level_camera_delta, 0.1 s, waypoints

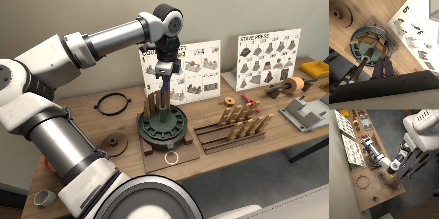R 7 351 414, 0 100 0, 25 0 97, 7. Base. Camera 1417, 0 76 65, 100 0 0

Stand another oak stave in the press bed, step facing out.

R500520500500500500493 B499500500
